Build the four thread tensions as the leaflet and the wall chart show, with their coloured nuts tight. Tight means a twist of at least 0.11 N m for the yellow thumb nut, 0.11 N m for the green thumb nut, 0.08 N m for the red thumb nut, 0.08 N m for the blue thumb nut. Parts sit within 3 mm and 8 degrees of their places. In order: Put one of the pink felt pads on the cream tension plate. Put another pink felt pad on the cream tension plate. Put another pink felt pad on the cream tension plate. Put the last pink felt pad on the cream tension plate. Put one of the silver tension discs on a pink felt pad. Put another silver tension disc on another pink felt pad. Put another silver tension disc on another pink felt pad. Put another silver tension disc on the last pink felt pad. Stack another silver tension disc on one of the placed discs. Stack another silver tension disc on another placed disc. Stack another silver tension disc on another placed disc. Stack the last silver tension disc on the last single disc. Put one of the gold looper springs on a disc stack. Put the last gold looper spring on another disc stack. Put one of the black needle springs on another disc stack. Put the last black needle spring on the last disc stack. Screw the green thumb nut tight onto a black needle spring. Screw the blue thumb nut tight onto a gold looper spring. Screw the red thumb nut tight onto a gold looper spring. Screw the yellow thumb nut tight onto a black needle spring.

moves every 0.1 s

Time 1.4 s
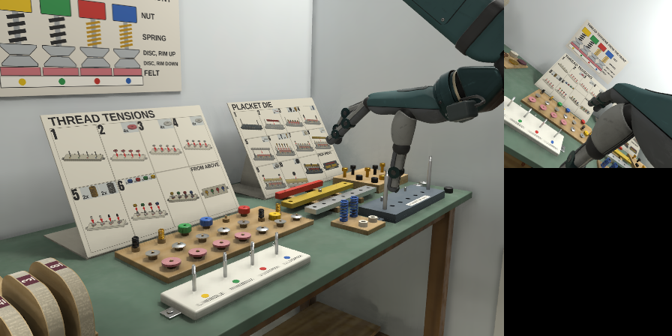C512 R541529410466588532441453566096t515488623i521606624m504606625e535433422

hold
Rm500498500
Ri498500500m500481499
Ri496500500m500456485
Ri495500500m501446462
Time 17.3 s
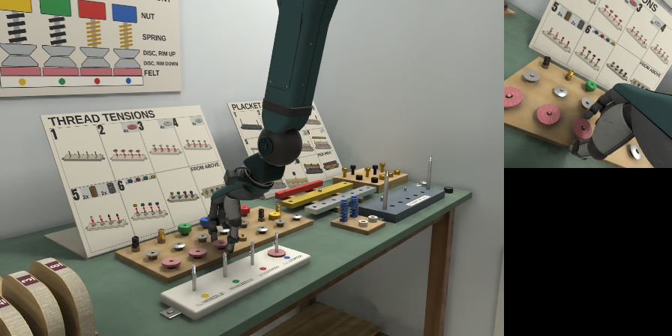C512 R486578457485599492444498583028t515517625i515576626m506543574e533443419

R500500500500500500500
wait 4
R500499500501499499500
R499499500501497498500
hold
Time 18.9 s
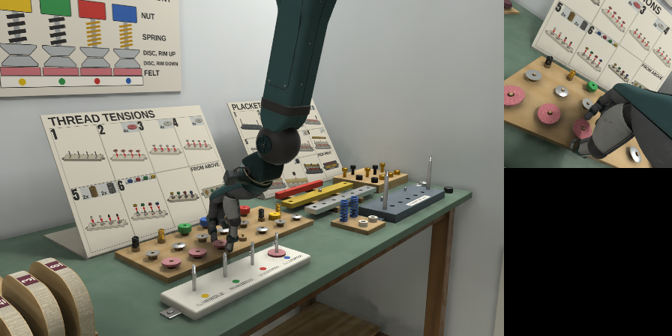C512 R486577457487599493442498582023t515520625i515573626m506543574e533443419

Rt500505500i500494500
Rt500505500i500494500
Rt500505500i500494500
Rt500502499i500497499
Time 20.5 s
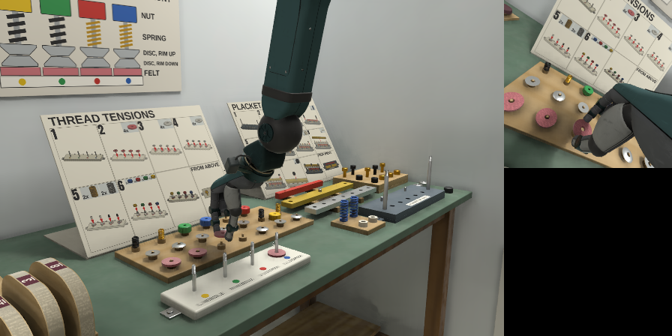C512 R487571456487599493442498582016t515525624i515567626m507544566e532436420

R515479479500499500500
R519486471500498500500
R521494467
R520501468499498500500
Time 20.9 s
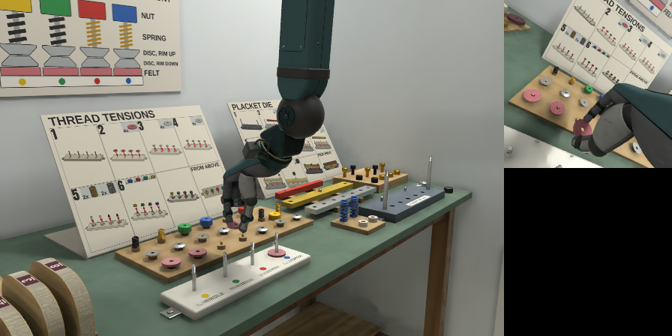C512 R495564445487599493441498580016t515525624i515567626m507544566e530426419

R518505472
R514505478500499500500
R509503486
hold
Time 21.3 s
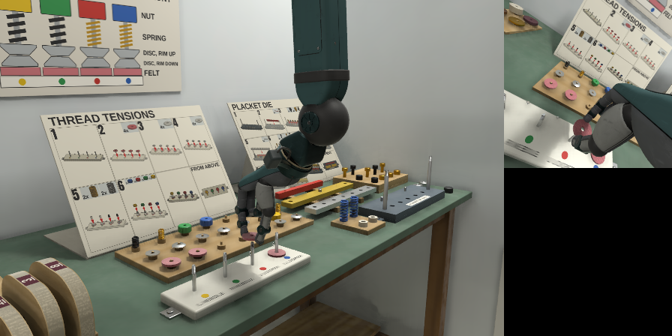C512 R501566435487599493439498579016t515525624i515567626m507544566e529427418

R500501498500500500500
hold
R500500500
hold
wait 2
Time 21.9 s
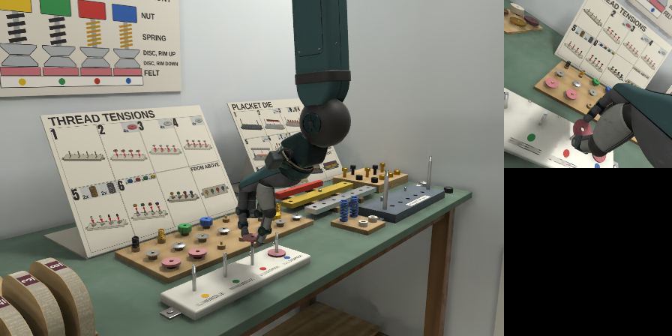C512 R501566435487599493439498579016t515525624i515567626m507544566e529427418

hold
R500501500
R501502499
R501503499
R500502500
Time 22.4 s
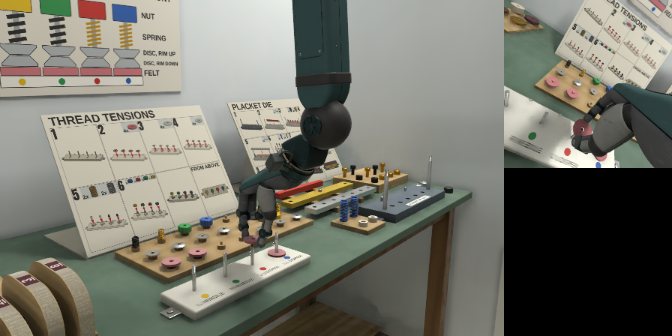C512 R501567435487599493439498579016t515525624i515567626m507544566e529428417

R500502500
R500503500
R500504500
R500505501
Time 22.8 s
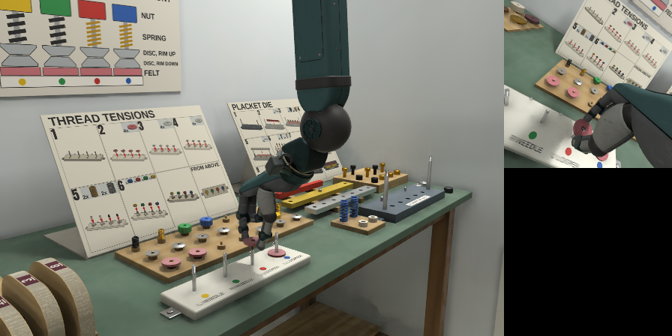C512 R501568435487599493439498579016t515525624i515567625m507544566e529429417

R500509501
R500513501
R500513501
R501512499t500502500i500497500
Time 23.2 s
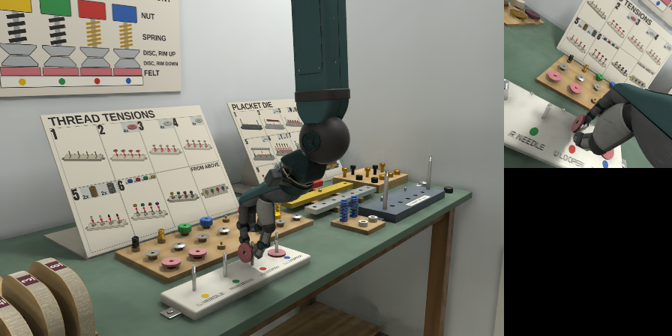C512 R501573435487599493439498579007t515530624i516562624m507544566e529434417

R500499500t500501501i500499501m499500508
Rt500502501i500498501
Rt499503501i500497501
Rt500505500i501495500
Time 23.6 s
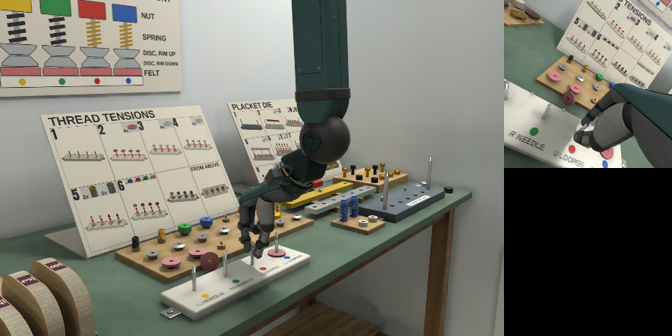C512 R501573435487599493439498579003t515533625i516559626m506543574e529434417

Rt500506500i501494500m500500501
Rt500506500i501494500
Rt500489500i499512499
Rt500480500i499524498
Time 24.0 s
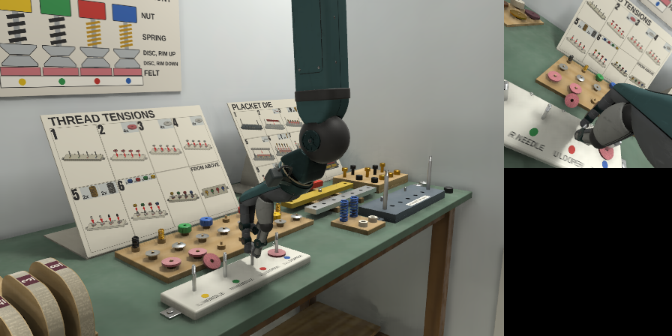C512 R501572435487599493439498579005t515532625i516561626m506543574e529433417

Rt500480499i499525497
Rt500490499i499511499
Ri500500501
hold
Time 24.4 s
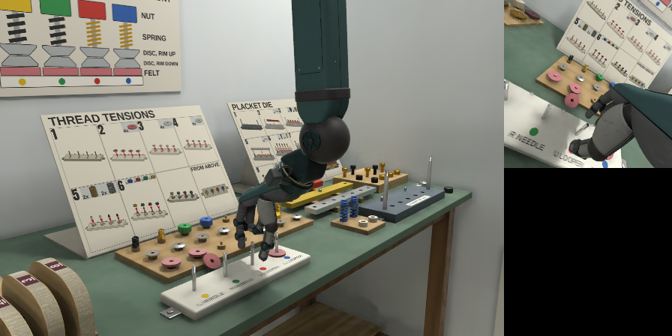C512 R501573435487599493439498579028t515518624i515577625m506543574e529434417

hold
Ri500499500
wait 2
R499492499499499498500t500489501i500511500
R497485499498497495500t500478501i500523500
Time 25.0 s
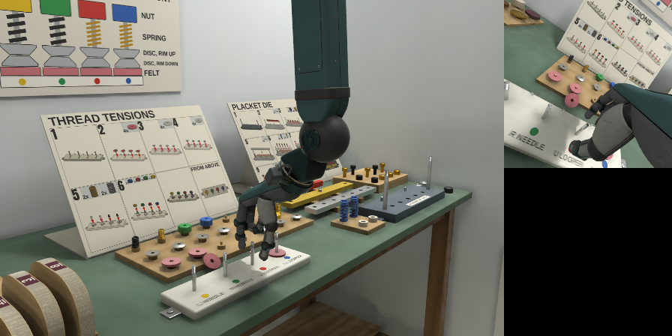C512 R501571435488599492439499579031t515515624i515579626m506543574e529432417

R493486498497494491500t500476500i500522500
R490490497496491489500t500483498i500516498
R488491498496490488500
R487492499495489487500
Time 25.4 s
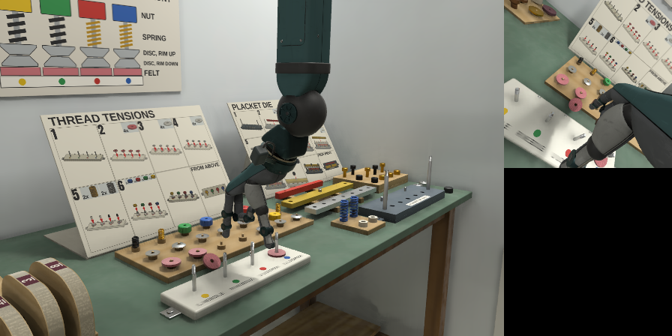C512 R498566434504599487431512571067t515491624i515603625m506543574e527424416

R487494499495490487500
R487497499495490489500
R490503499497493492500
R493508499498495495500
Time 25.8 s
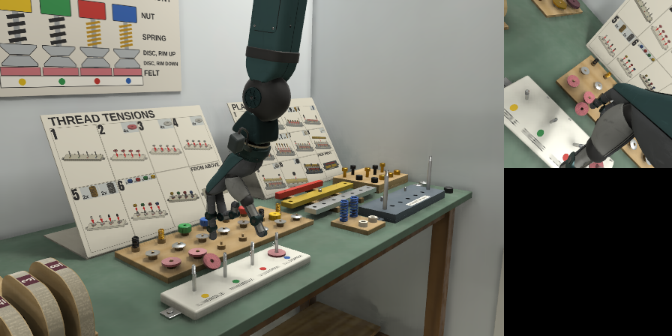C512 R493565434521596482425527561069t515490623i515604624m506543574e526422413

R497506500
R499502500
hold
hold
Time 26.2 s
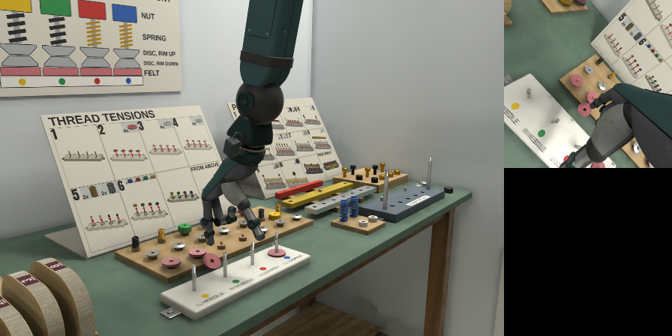C512 R492567433524595482424530558069t515490623i515604624m506543574e525424413

hold
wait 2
R501501500
R503506499
R504512497
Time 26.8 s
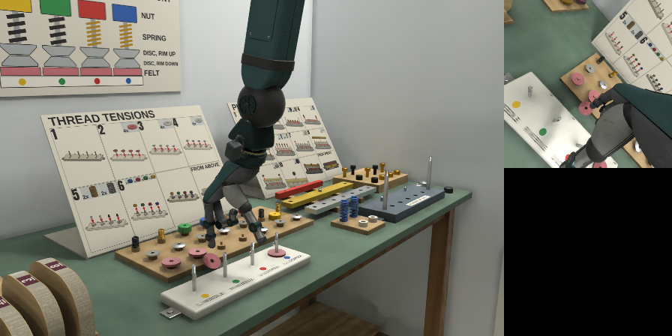C512 R493569433524595482424530558069t515490623i515604624m506543574e525425413

R503515498
R501514499
R500509500
hold
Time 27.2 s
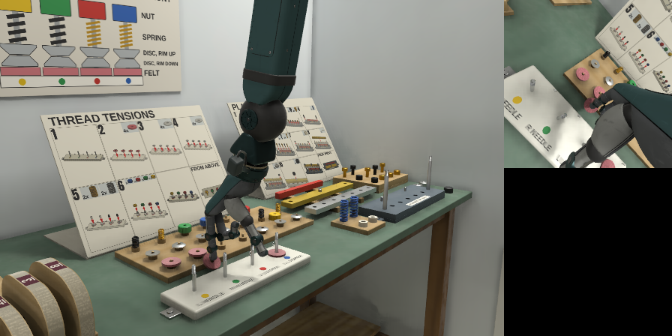C512 R494574432524595482424530558069t515490623i515604624m506543574e525430413

hold
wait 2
R500501500
R500503501
R500503501
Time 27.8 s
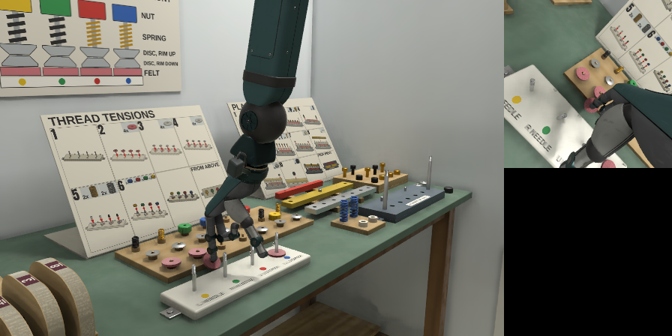C512 R494574433524595482424530558068t515490623i515603625m506543574e526431413

R500502500
hold
hold
R502501499i500502499
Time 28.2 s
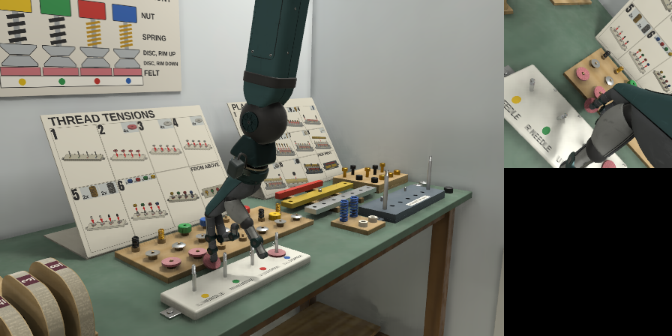C512 R494574433523596482424530558068t515490623i515602625m506543574e526431413

R503501498
R503502498i500502499
R502501498
R503501497i501501500
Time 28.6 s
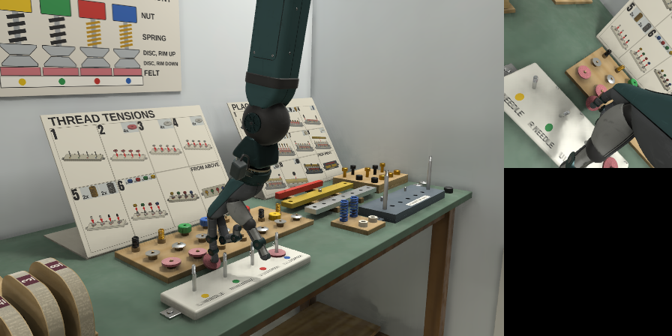C512 R495575432524595482424530558069t515490623i515605623m506543574e526431413

R503502497
hold
R502502498i501497501
hold
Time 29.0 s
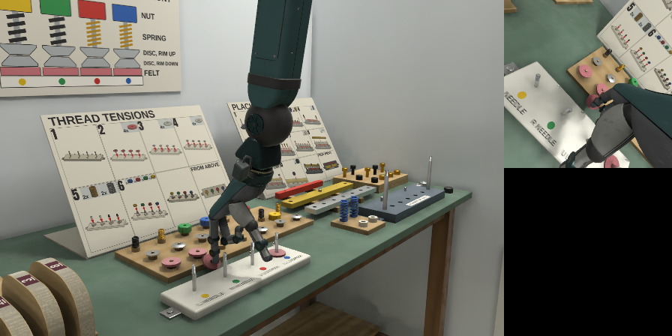C512 R496575431523596482424530558069t515490623i516605624m506543574e525431413

R501503499
R500501500
R500501500i499500500
R500501500
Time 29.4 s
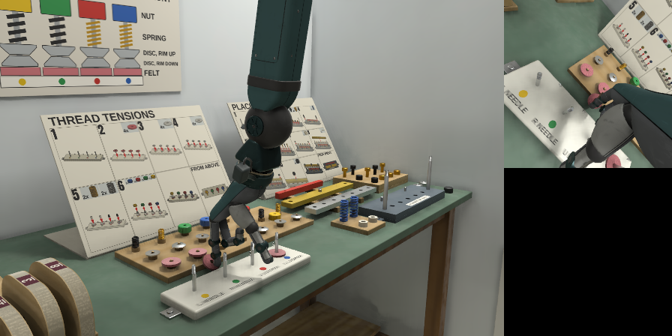C512 R496576431524595482424530558069t515490623i515603624m506543574e525432413

hold
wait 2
Ri500501500
hold
hold
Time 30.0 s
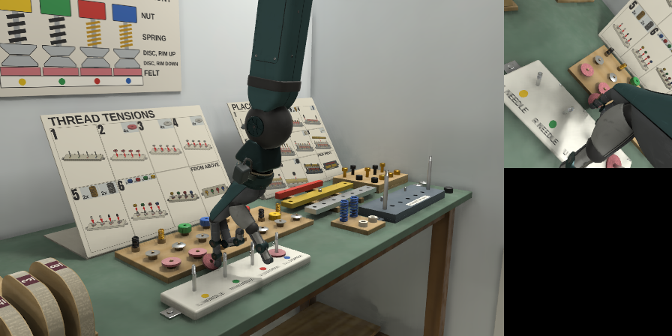C512 R496576431524595482424530558069t515490623i515604624m506543574e525432413

hold
hold
R501494503
R501488506500501500500
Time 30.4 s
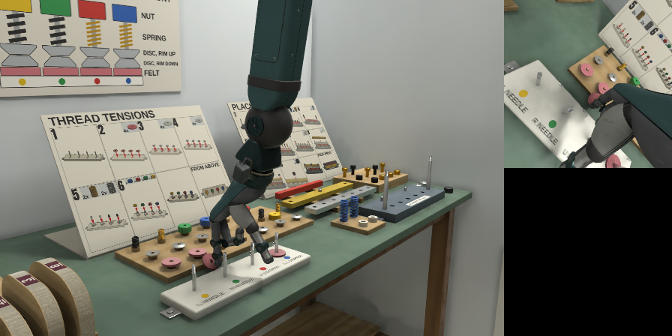C512 R496575431524595482424530558069t515490623i515604624m506543574e526431413

R498487510500502500500
R496490513499502500500
R494495515500502500500
R493499516500502500500
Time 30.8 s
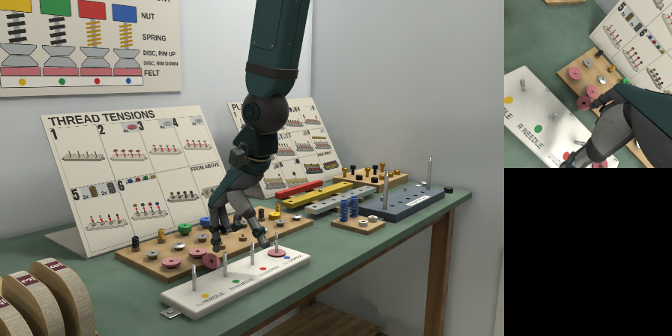C512 R494571436523595481426530560069t515490623i515604624m506543574e527428415

R494505512
R498509506
R500507502
hold
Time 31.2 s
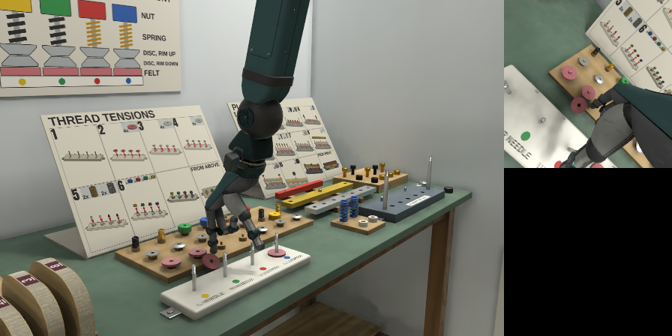C512 R493574439523595481427530561069t515490623i515604624m506543574e528432415

hold
hold
R501500498
R501501495500499500500
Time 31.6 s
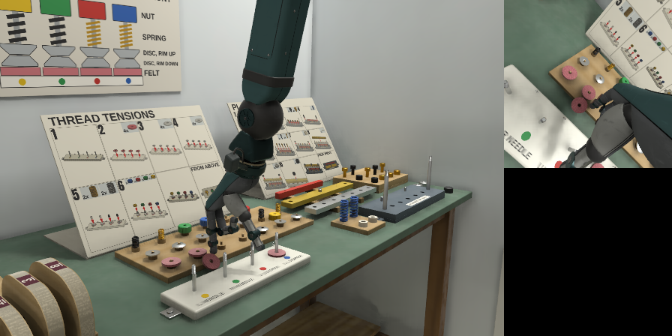C512 R493574439523595481427530561069t515490623i515604624m506543574e528432415

R500501493
R500501493500499500500
R500500493500499500500
R500500492500498500500
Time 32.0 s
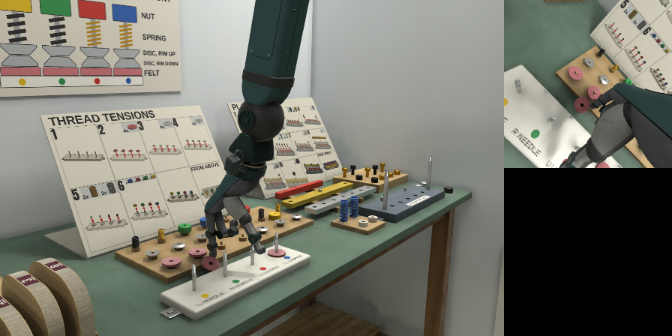C512 R493574436524595481426530560069t515490623i515604624m506543574e527432414

R500500493
R500500493500499500500
R500500493
R501501493500499500500
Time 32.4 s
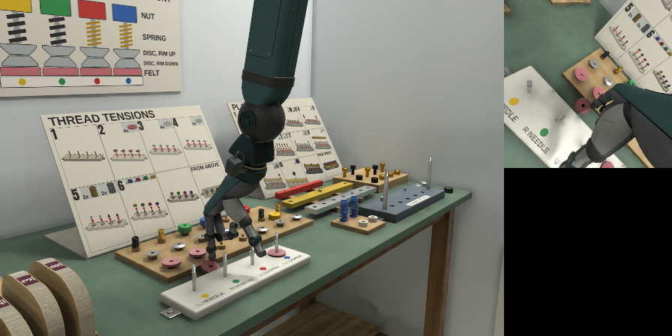C512 R493574433524595481425530558069t515490623i515604624m506543574e526431413

R501502494
R501503495500499500500
R501503497
hold
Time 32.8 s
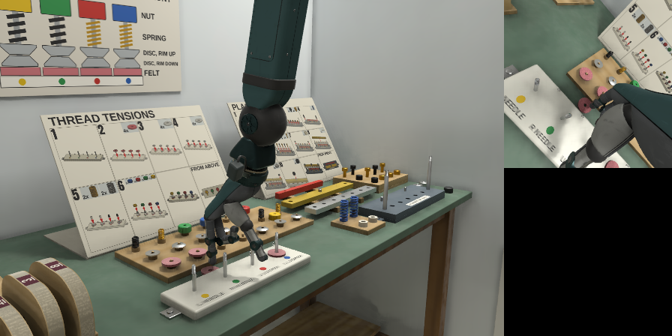C512 R493575431524595482424530557069t515490623i515604624m506543574e525432412

hold
hold
R504500502500501500500
R509501504500502500500
R510503504500502500500
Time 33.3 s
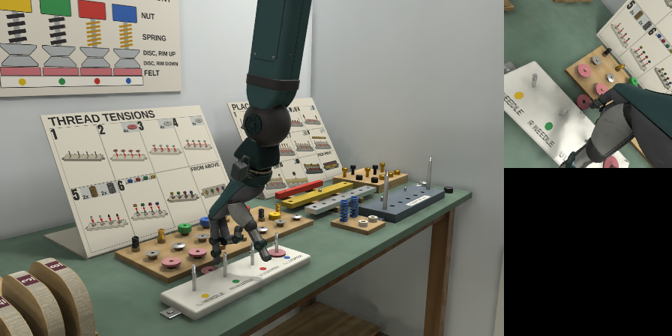C512 R496576432524595481425530559069t515490623i515604624m506543574e526432413

R508504504500502500500
R504503503
hold
hold
hold
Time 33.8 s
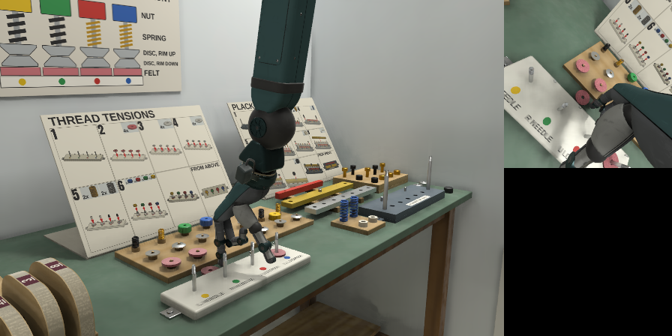C512 R497577433523595481426530560069t515490623i515604624m506543574e527433414

R496502495500498500500
R492503490500497500500
R488502487500496500500
R486500485500495500500
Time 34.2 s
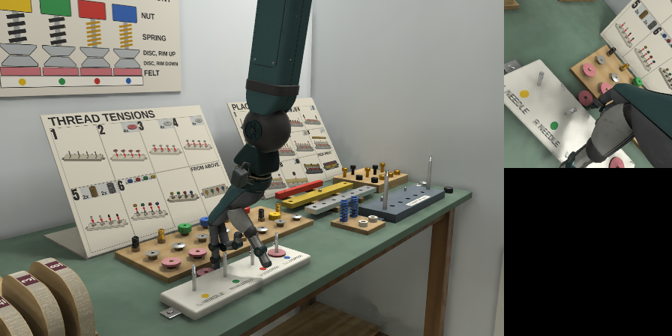C512 R494578430524595482423530557069t515490623i515604624m506543574e525434412

R486500484500495500500
R486500484500495500500
R485500484500495500500
R485499484500496500500
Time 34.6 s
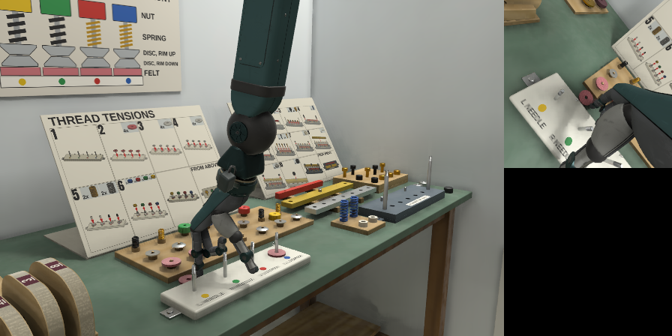C512 R488577423526595484419530551069t515490623i515604624m506543574e521434406

R485499485500496500500
R485499485500495500500
R486500484500495500500
R487501484500496500500
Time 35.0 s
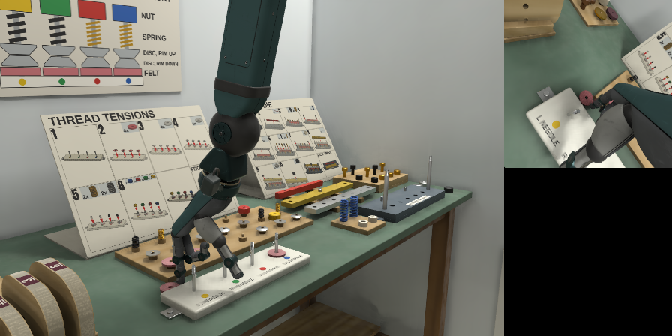C512 R482577417527595486416530545069t515490623i515604624m506543574e518435401

R492501490
R497500496
R499500499500500500500
hold
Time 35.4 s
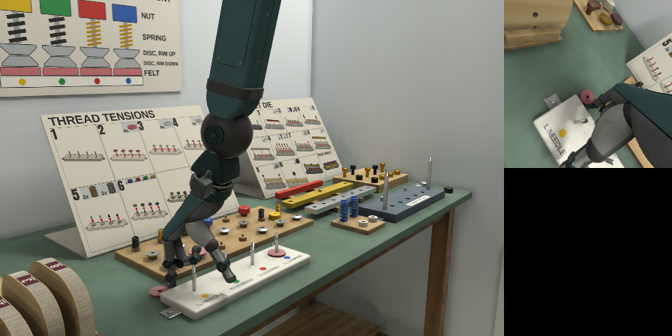C512 R480577414527595486415530543069t515490623i515604624m506543574e518435399

hold
hold
hold
R496499496500499500500
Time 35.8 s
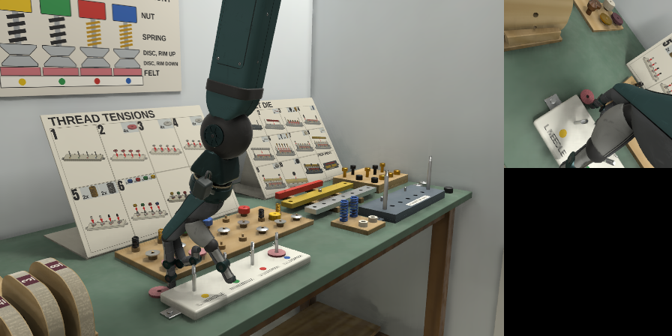C512 R479578414527595486415530543069t515490623i515604624m506543574e518435399

R491499491500497500500
R487499489500496500500
R486500489500496500500
R486500488500497500500
